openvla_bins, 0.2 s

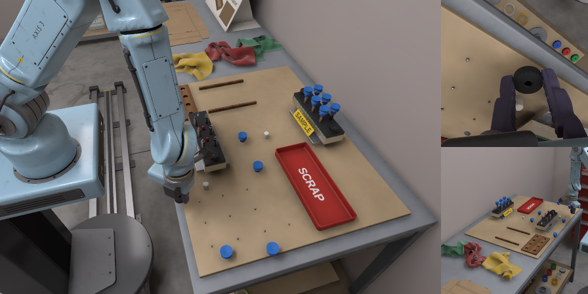R -91 125 722, 2 68 73, -89 -32 32, 26. Base. Camera 683, -2 -68 -73

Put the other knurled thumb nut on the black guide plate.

128 120 132 127 111 109 59 128 128 128
